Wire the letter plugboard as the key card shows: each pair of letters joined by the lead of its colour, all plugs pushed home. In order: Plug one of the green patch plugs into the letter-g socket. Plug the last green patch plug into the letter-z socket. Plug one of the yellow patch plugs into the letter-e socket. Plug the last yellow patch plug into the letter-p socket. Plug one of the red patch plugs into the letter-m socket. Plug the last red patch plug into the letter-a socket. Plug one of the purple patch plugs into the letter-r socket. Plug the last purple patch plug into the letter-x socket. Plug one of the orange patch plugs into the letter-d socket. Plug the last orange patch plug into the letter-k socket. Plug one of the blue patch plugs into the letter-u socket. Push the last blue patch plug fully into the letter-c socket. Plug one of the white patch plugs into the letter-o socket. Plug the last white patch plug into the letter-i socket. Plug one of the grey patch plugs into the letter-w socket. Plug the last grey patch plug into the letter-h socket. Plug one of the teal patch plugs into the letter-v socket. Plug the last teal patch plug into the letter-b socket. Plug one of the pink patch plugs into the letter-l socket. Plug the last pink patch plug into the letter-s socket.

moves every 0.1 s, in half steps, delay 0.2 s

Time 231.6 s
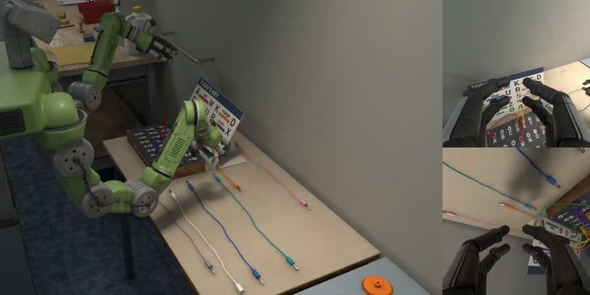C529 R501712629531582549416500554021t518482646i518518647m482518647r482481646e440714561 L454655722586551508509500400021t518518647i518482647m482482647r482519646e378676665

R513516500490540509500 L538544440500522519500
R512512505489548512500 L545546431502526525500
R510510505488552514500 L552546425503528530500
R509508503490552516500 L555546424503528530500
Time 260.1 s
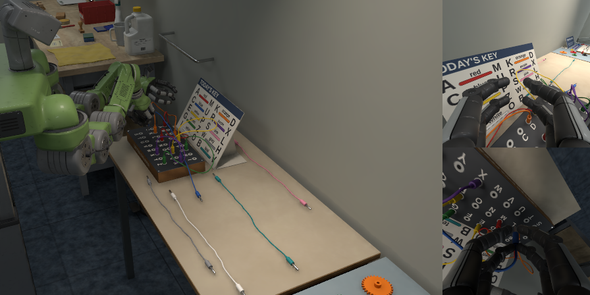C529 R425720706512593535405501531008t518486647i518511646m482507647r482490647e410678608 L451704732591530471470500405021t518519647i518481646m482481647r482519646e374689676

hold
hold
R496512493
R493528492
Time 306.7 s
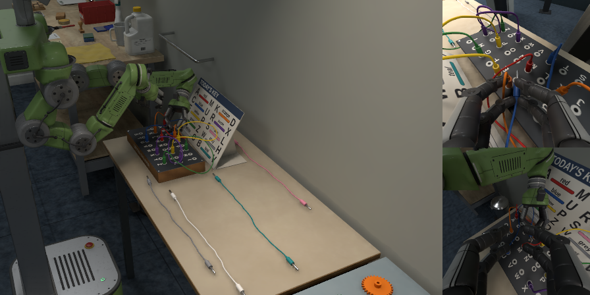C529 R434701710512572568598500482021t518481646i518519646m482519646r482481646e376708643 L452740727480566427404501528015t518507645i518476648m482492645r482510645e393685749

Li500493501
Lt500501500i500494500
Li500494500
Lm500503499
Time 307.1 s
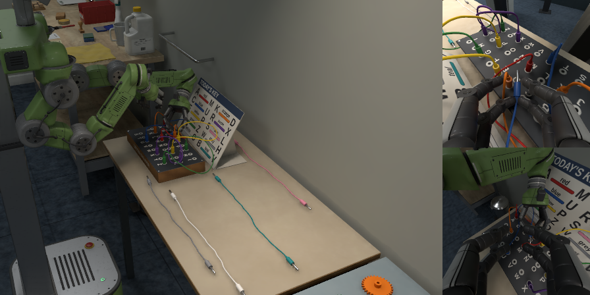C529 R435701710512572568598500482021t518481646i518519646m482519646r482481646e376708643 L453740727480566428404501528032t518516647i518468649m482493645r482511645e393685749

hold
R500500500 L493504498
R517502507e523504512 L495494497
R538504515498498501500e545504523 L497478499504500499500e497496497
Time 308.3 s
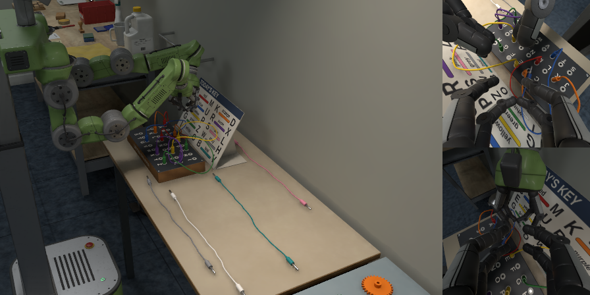C529 R471701716500575566600502497021t518481646i518519646m482519646r482481646e410697653 L468715734488590459404500528038t518516647i518463647m482494645r482508644e400667743

R579500425522506495500e529502478 L529454512553518481500e508476453
R567506414526510496500e512508471 L518462509550524480500e497498451
R554514405527514498500e507510468 L506472505548528479500e483524453
R546516399529516497500e500510468 L497480503543532476500e472552457
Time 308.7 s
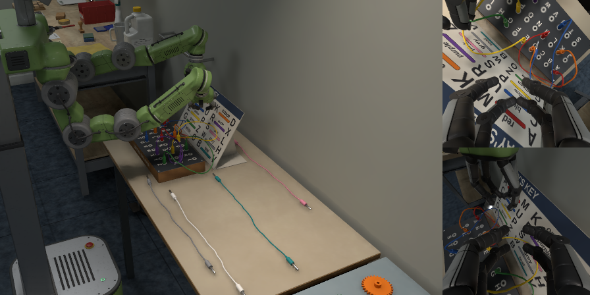C529 R489701701504565576600500495021t518481646i518519646m482519646r482481646e418696645 L476704738499600496409500541038t518516647i518463647m482494645r482508644e402662734

R536520396528518495500 L485488500538536475500
R530524396527518493500 L476494497536538476500
R524528398525518494500 L468502493532542475500
R520532397525516494500 L461508489528544476500
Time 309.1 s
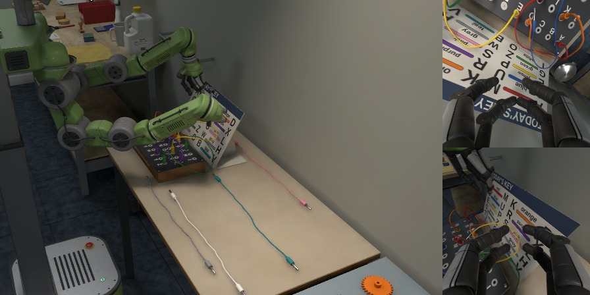C529 R499706676516546587598500482021t518481646i518519646m482519646r482481646e416700632 L475700738523594525425501566038t518516647i518463647m482494645r482508644e394677725

R518536398523514495500 L452514488522546478500
R517538400519514494500 L447520485518548477500
R512534412515512495500 L443528485514550477500
R507530429511508496500 L438536482510550480500
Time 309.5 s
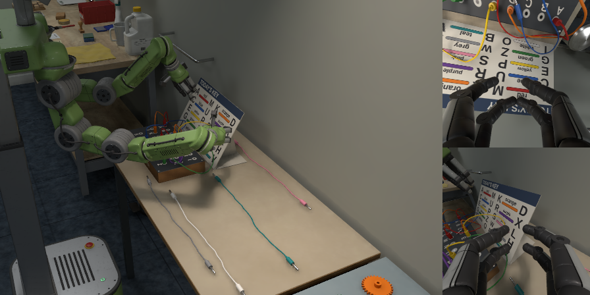C529 R504714654527531591596500472021t518481646i518519646m482519646r482481646e414705622 L466703735549583526452501588038t518516647i518463647m482494645r482508644e380701723

R505522448506504498500 L430546478508552481500
R502516468502502499500e507496487 L428554477505552484500e402590516
R500506485 L436560478503546489500
R499500496 L450562482499536492500
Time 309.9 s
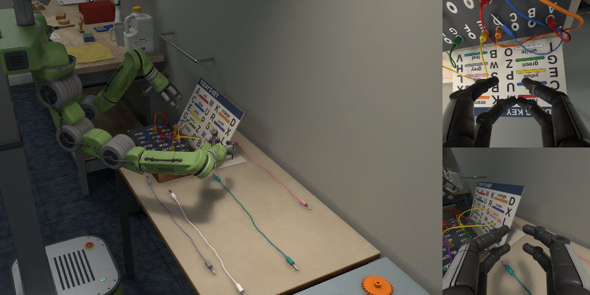C529 R505718644530526592595500469021t518481646i518519646m482519646r482481646e415705617 L454711731566575511484500599038t518516647i518462647m482494645r482508644e360721725

L467550489499522496500
L482538495499510498500
L493520498500504500500
L497508499
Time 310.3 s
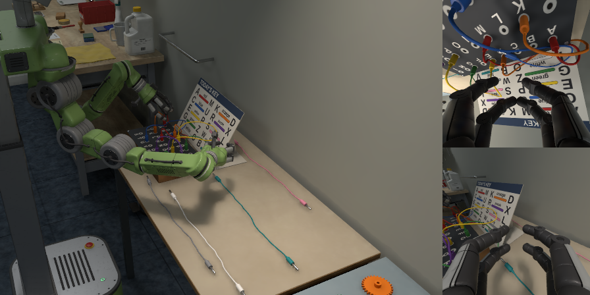C529 R505718644530526592595500469021t518481646i518519646m482519646r482481646e415705616 L447721728570572499502500600038t518516647i518462647m482494645r482508644e347730727

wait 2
L496498501
hold
L497498503
R497496503
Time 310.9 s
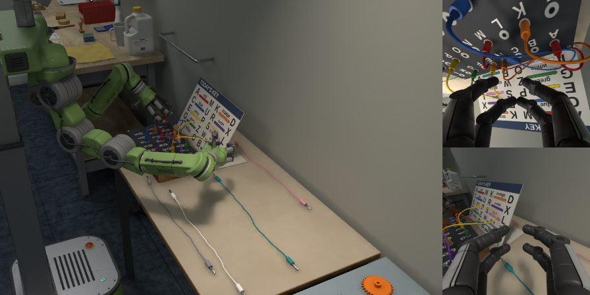C529 R505718644530526592595500469021t518481646i518519646m482519646r482481646e415705617 L447723727569572498502500600038t518516647i518462647m482494645r482508644e346730727

hold
L496500501
hold
hold
Lt500498500i500506500
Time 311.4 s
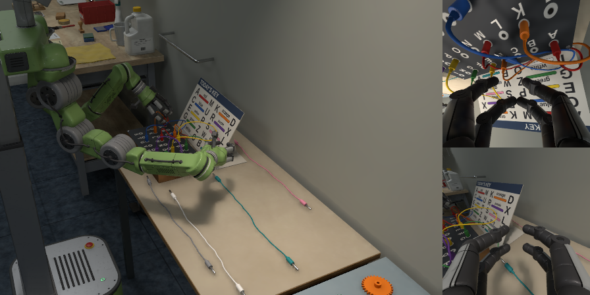C529 R505718644530526592595500469021t518481646i518519646m482519646r482481646e415705617 L446723728569572498502500600038t518516647i518462647m482494645r482508644e346730727

Li500505501
Lt500499500i500505501
Li500505501
Li500506500
Li500506500
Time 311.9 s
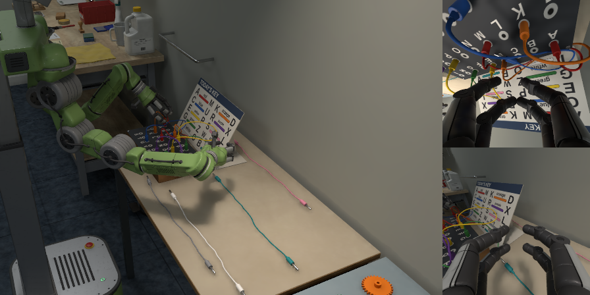C529 R505718644530526592595500469021t518481646i518519646m482519646r482481646e415705617 L446723728569572498502500600031t518514647i518468648m482494645r482508644e346730727

Li500506500
Li500506500
Li500506499
Li500507499
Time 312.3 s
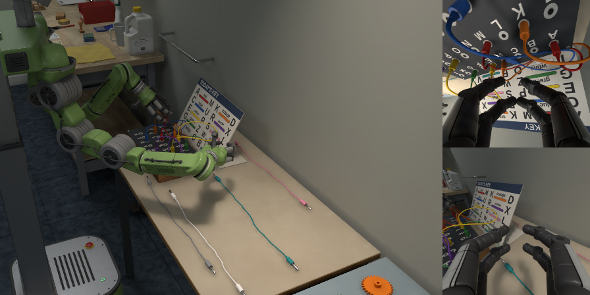C529 R505718644530526592595500469021t518481646i518519646m482519646r482481646e415705617 L446723728569572498502500600024t518515647i518475648m482494645r482508644e346730727

Li500506499
Li500506499
Lt500502500i500502500m500489502r500508502
Lt500504500i500498500m500487502r500510502
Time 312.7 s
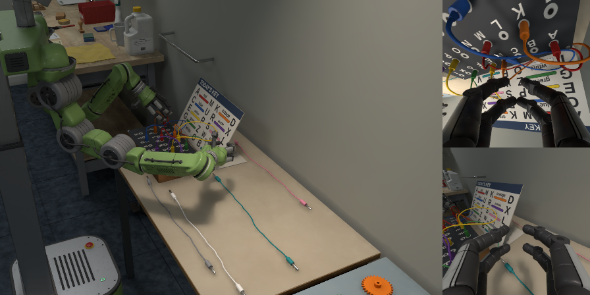C529 R505718644530526592595500469021t518481646i518519646m482519646r482481646e415705617 L446723728569572498502500600016t518515647i518482647m482494645r482508644e346730727

hold
Li500498500
L496496501500498500500
L496490499499490504500
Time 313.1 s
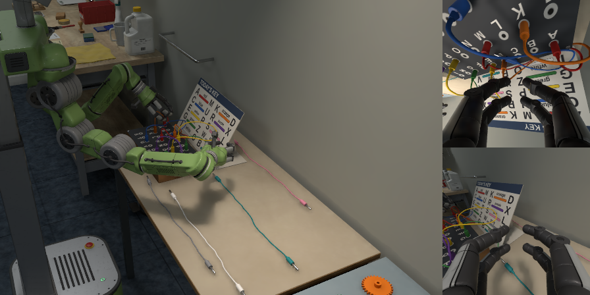C529 R505718644530526592595500469021t518481646i518519646m482519646r482481646e415705617 L446723728569572498502500600021t518518647i518482647m482482647r482517646e346730727

L494484495499480509500
L495482491498468513500
L496482489499458515500
L498484486497452516500
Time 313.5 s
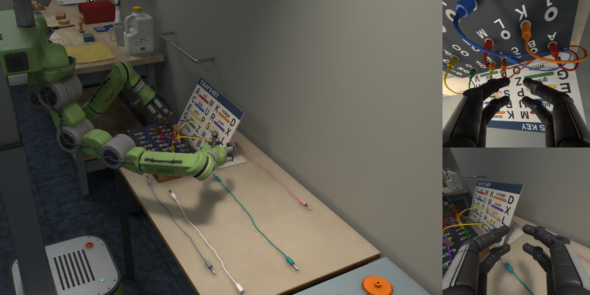C529 R505718644530526592595500469021t518481646i518519646m482519646r482481646e415705617 L446721727566575505492501600021t518518647i518481647m482481647r482518646e350727725

L498486488495448516500
L501488489492446519500
L503492491489444518500
L506494492487446519500
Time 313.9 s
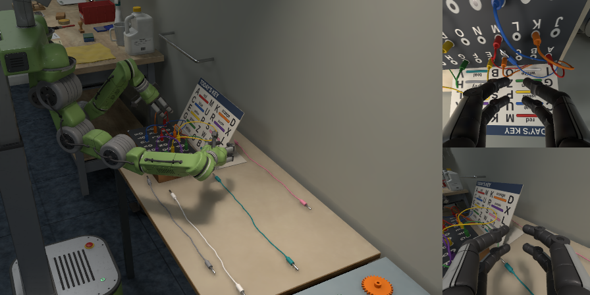C529 R505718644530526592595500469021t518481646i518519646m482519646r482481646e415705617 L445718725551583524457500590021t518518647i518481647m482481647r482518646e359717719

R496498501 L506496494483448518500
L508500498477450520500
L506504500473452519500
L507510502467458521500
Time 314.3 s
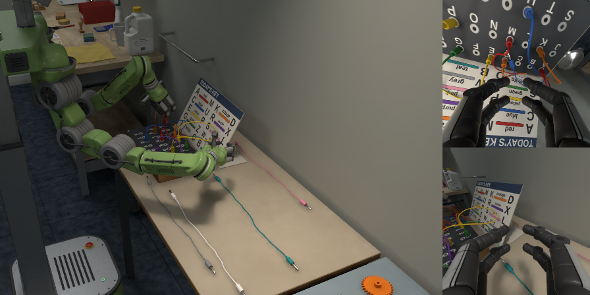C529 R505718644530526592595500469021t518481646i518519646m482519646r482481646e415705617 L447717723527592530425500566021t518518647i518481647m482481647r482518646e368700718

L510516505462464520500
L511520509454474521500
L512524511450484520500
L511528515446490521500
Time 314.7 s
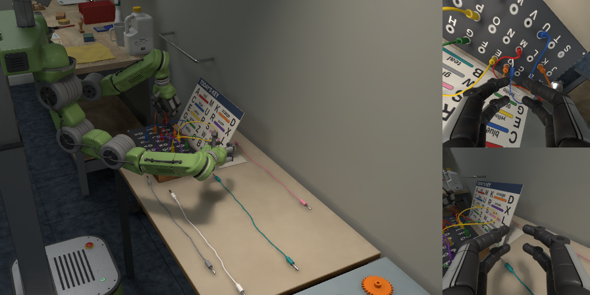C529 R505718644530526592595500469021t518481646i518519646m482519646r482481646e415705617 L449720723505599510409500541021t518518647i518481647m482481647r482518646e375685723

L509528516445494519500
Re504496499 L509522514452492515500e533500550
L506518511461488510500e525516540
Re504500499 L502512506473486507500e512516530
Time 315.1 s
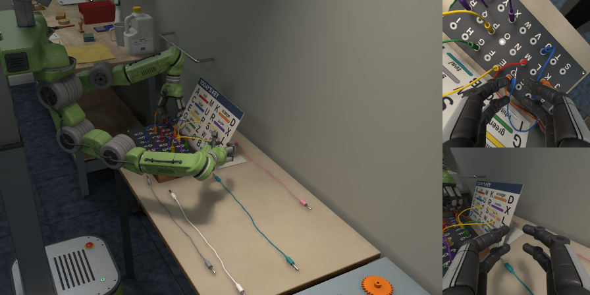C529 R505718644530526592595500469021t518481646i518519646m482519646r482481646e415705617 L451726725489595472406499534021t518518647i518481647m482481647r482518646e383680734

L499506503484488503500
L498500501492492501500
L496500501
hold
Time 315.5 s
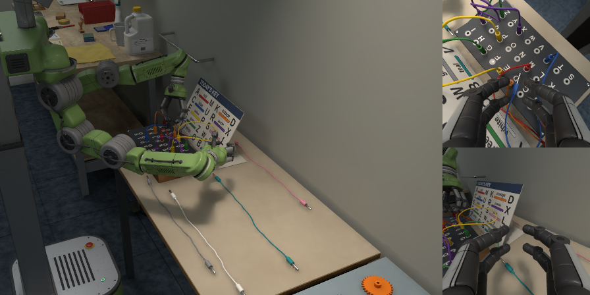C529 R505718644530526592595500469021t518481646i518519646m482519646r482481646e415705617 L452728725488588455403500525021t518518647i518481647m482481647r482518646e384682739

hold
Li500495499
Li500494500
Li500494501
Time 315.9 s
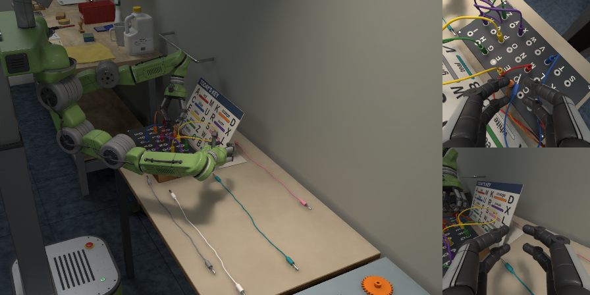C529 R505718644530526592595500469021t518481646i518519646m482519646r482481646e415705617 L452728725489588454403500524022t518518647i518481647m482481647r482518646e384682739

Li500493501
Li500493500
Li500494500
Li500494500
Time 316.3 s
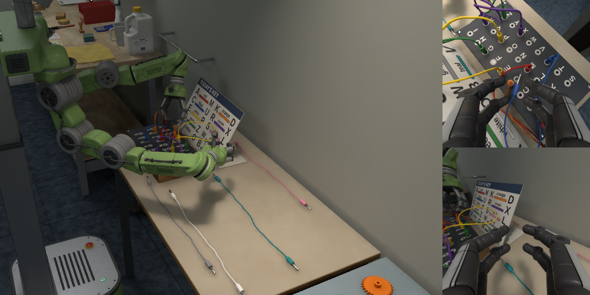C529 R505718644530526592595500469021t518481646i518519646m482519646r482481646e415705617 L452728725489588454403500524031t518518647i518472647m482481647r482518646e384682739

Li500493500
Li500494500
Li500494500
Li500494499
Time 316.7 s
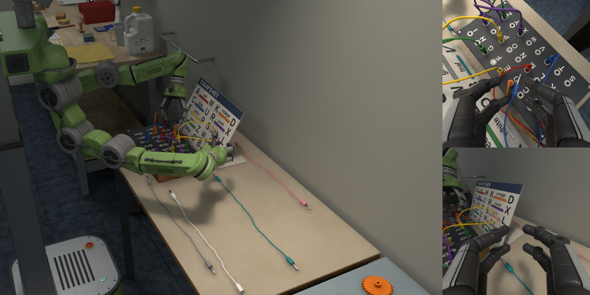C529 R505718644530526592595500469021t518481646i518519646m482519646r482481646e415705617 L452728725489588454403500524038t518518647i518465647m482481647r482518646e384682739

hold
L496500501
L493506504498502501500i500499500
L490516507496502501500
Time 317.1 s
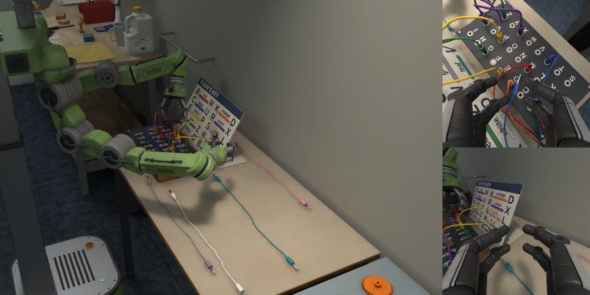C529 R505718644530526592595500469021t518481646i518519646m482519646r482481646e415705617 L452728725489588454403500524043t518519647i518459646m482481647r482518646e384682739

L489524506494500502500
L491530505492500501500
L495532504488500502500
L499530504484500503500
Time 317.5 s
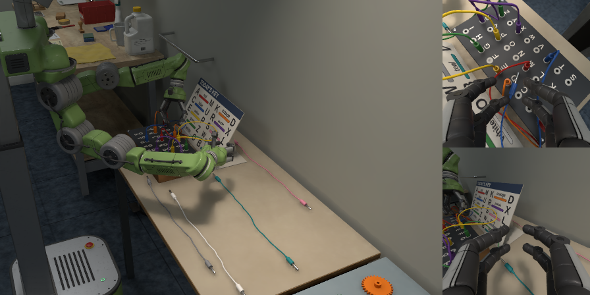C529 R505718644530526592595500469021t518481646i518519646m482519646r482481646e415705617 L451733727487586451403500525044t518519647i518459646m482481647r482518646e383686740

L505522503482500504500
L509514501480500504500
L511508501482500504500
L511506501482498504500
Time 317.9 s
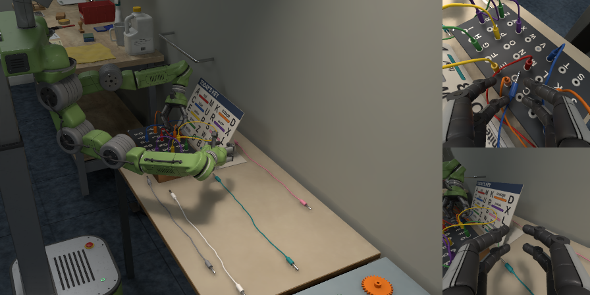C529 R505718644530526592595500469021t518481646i518519646m482519646r482481646e415705617 L452738727484578440403500525044t518519647i518459646m482481647r482518646e387687744

L507506502485498505500
L503508503486500502500
L501508502490500501500
L498506501
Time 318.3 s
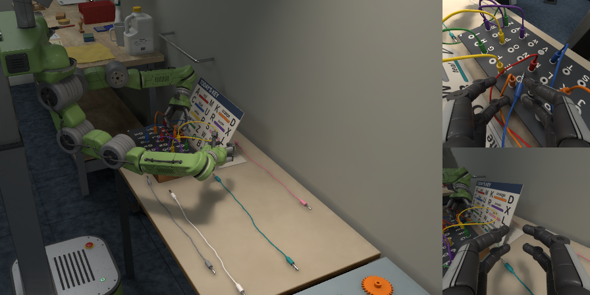C529 R505718644530526592595500469021t518481646i518519646m482519646r482481646e415705617 L454740727482570431403500525044t518519647i518459646m482481647r482518646e392685747

L496504501498500501500
hold
hold
L494502500r500499500
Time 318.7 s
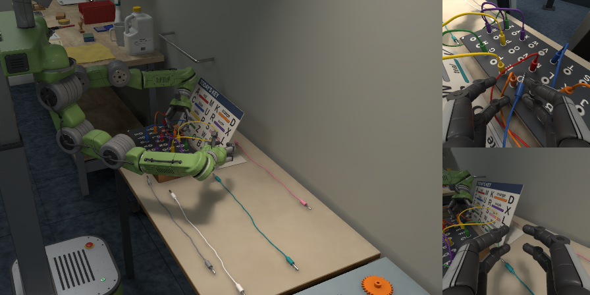C529 R505718644530526592595500469021t518481646i518519646m482519646r482481646e415705617 L455740727482568429403500525044t518519647i518459646m482482646r482519647e393685748

L494500500
L494500500
L494502500
hold
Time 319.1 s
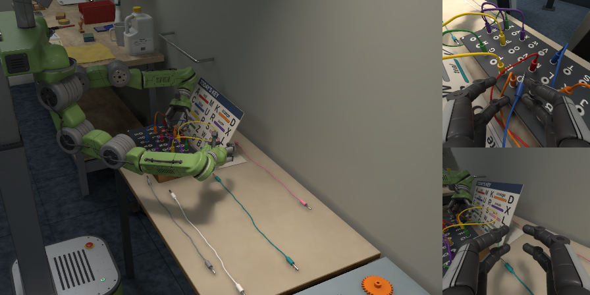C529 R505718644530526592595500469021t518481646i518519646m482519646r482481646e415705617 L455740727482568429403500525044t518519647i518459646m482482646r482518647e393685748

hold
Lt500495500i500505500m500504500r500495500
hold
Lt500495500i500505500m500505500r500499500
Lt500495500i500505500m500505500r500500499
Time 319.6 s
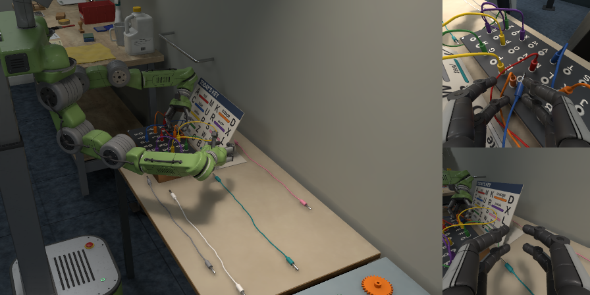C529 R505718644530526592595500469021t518481646i518519646m482519646r482481646e415705617 L454740727482568429403500525037t518515647i518462646m482483646r482518647e393685748

Lt500495500i500505500m500505500
Lt500495500i500505500m500505500
Lt500495500i500505500m500505500
Lt500495500i500505500m500505500
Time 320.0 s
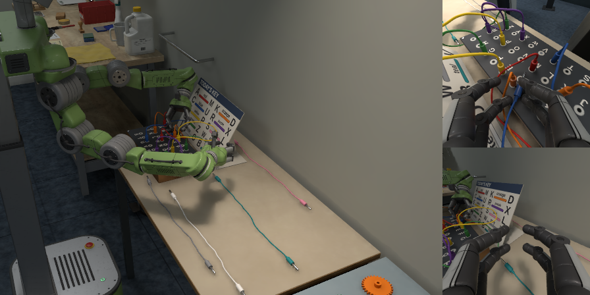C529 R505718644530526592595500469021t518481646i518519646m482519646r482481646e415705617 L455740727482568429403500525025t518509647i518467647m482487647r482518647e393685748

Lt500495500i500505500m500505500
Lt500495500i500505500m500506500
Lt500496500i500505500m500506499
Li500505500m500507499
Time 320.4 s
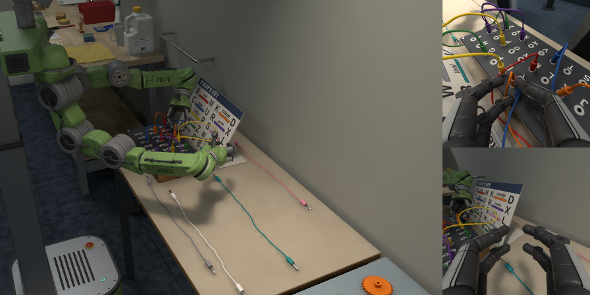C529 R505718644530526592595500469021t518481646i518519646m482519646r482481646e415705617 L455740727482568429403501525013t518502647i518473647m482491647r482518646e393685748

Li500505500m500507499
Li500505500
Li500505500
Li500505500m500503500
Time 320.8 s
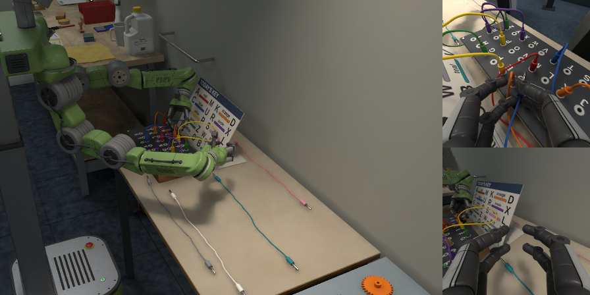C529 R505718644530526592595500469021t518481646i518519646m482519646r482481646e415705617 L455740727482568429403501525005t518500647i518479647m482497647r482518646e393685748

Li500505500
L492502502i500505500
L491504505i500505500
L490504509i500505500e495510506
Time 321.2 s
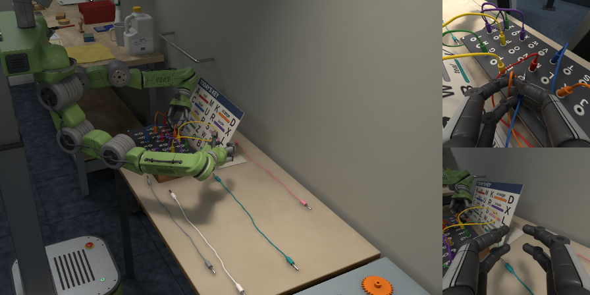C529 R505718644530526592595500469021t518481646i518519646m482519646r482481646e415705617 L455740727482568429403501525000t518500647i518485647m482497648r482518646e393685748

L490504514i500506500
L490506516i500506499
L490506514504500501500i500507499m500502499
L491506511i500508499
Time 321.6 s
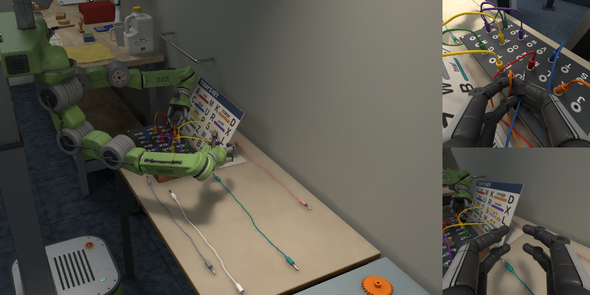C529 R505718644530526592595500469021t518481646i518519646m482519646r482481646e415706617 L454740729482568429403501525000t518501647i518488648m482498647r482518646e392686749

hold
Li500509498r500501500
Li500510498
Lt500497498i500506497r500499500
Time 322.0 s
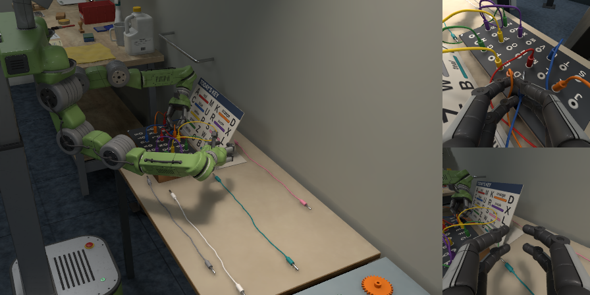C529 R505718644530526592595500469021t518481646i518519646m482519646r482481646e415706617 L454740730482569430403501525000t518502648i518490649m482498647r482518646e392686750

Lt500493496i500511494m500507496r500493498
Lt500487493i500519490m500515492r500486495
Lt500483491i500526487m500521488r500479492
Lt500483491i500526486m500520488r500479491
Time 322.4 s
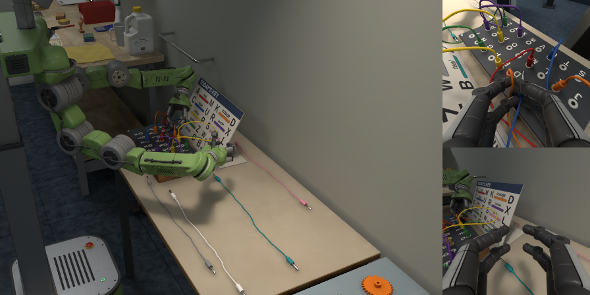C529 R505718644530526592595500469021t518481646i518519646m482519646r482481646e415706617 L454740730482569430403500525000t518502647i518491648m482500646r482517646e392686750

Lm500520488
hold
hold
hold
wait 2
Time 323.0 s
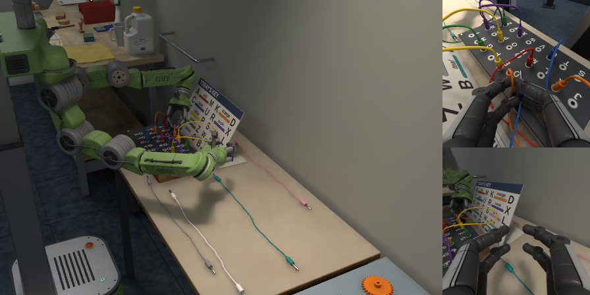C529 R505718644530526592595500469021t518481646i518519646m482519646r482481646e415706617 L454740730482569430403500525000t518501647i518491648m482501646r482517646e392686750

hold
hold
hold
hold
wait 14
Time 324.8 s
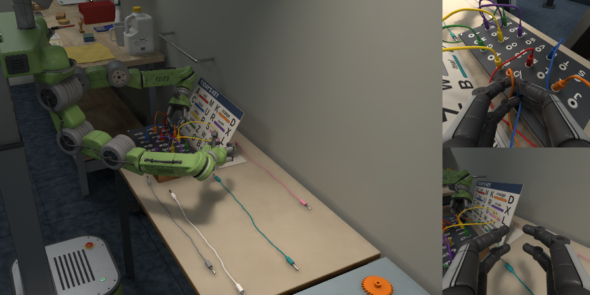C529 R505718644530526592595500469021t518481646i518519646m482519646r482481646e415706617 L453740730482569430403500525000t518501647i518491648m482500646r482517646e392686750

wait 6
L494502502
L495500504
L495498504
hold
hold
hold
L495496504
hold
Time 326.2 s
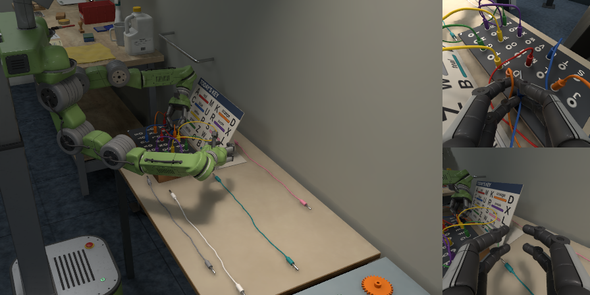C529 R505718644530526592595500469021t518481646i518519646m482519646r482481646e415706617 L453740730482569430403500525000t518501647i518491648m482500646r482517646e392685750

L497494505
L497494503
L497490503
L497488503
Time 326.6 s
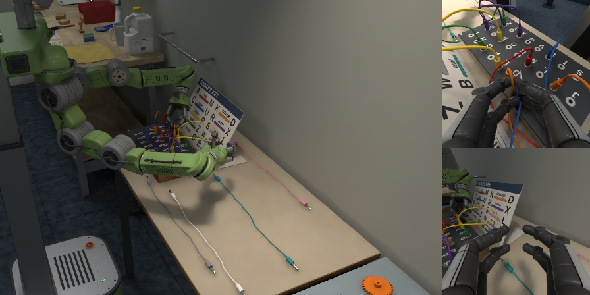C529 R505718644530526592595500469021t518481646i518519646m482519646r482481646e415706617 L453739731482569430403500525000t518501647i518491648m482500646r482517646e392685750

L497488505
L497490505
L497492503
hold
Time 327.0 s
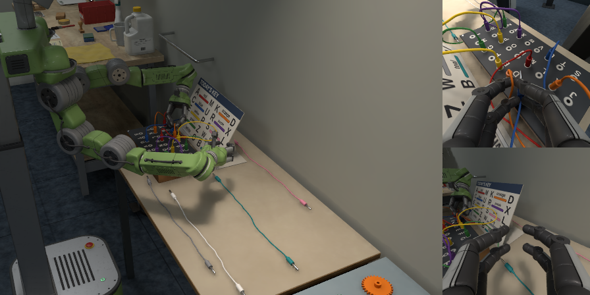C529 R505718644530526592595500469021t518481646i518519646m482519646r482481646e415706617 L454738731482570431403500525000t518501647i518491648m482500646r482517646e392683750

L495496504499500498500
L497496503
hold
hold
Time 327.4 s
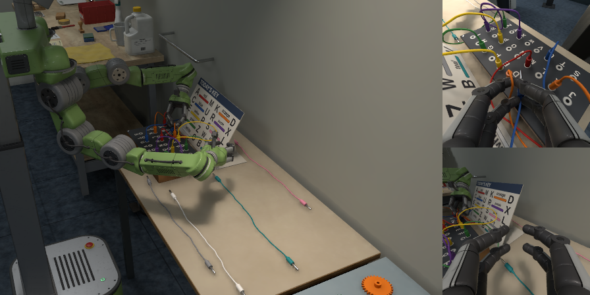C529 R505718644530526592595500469021t518481646i518519646m482519646r482481646e415706617 L454737731482570431403500525000t518501647i518491648m482500646r482517646e392683750

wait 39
Lt500505499i500496499m500513493r500487495
hold
Lt500505499
Lt500505498i500496499
Lt500506499i500496499
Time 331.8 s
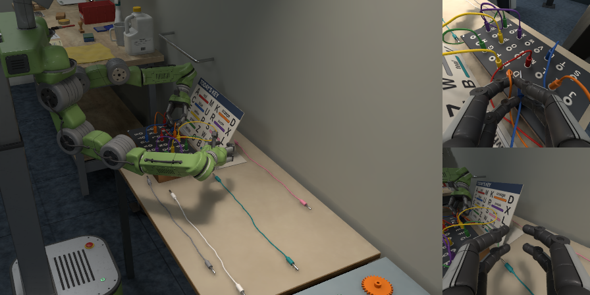C529 R505718644530526592595500469021t518481646i518519646m482519646r482481646e415706617 L454737732482570431403500525004t518506646i518486648m482500646r482517646e392683750

Lt500508500i500496499r500490496
Lt500510502i500496499r500490497
hold
hold
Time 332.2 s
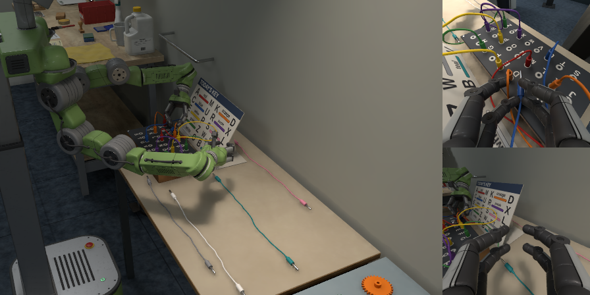C529 R505718644530526592595500469021t518481646i518519646m482519646r482481646e415706617 L454737732482570430403500525016t518513645i518481647m482501646r482518646e392683750

hold
hold
L499490498
L503480497502500499500
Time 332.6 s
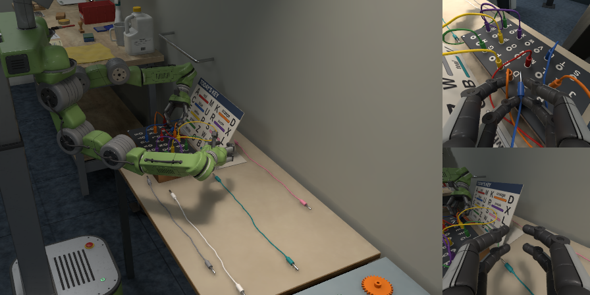C529 R505718644530526592595500469021t518481646i518519646m482519646r482481646e415706617 L454737732482570430403500525024t518519646i518479647m482501646r482518646e392683750

L505468496508500498500
L503460497513502496500
L503462497517508495500
L506466500523514495500
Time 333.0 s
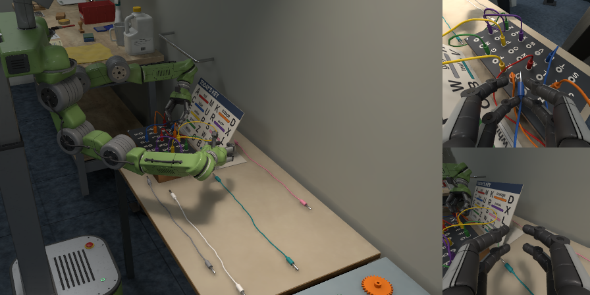C529 R505718644530526592595500469021t518481646i518519646m482519646r482481646e415706617 L455731731483573434403501526024t518519646i518479646m482501646r482518646e392679749

L514468504527514493500
L521468508527510492500
L521470508526510490500
L519476507526512490500
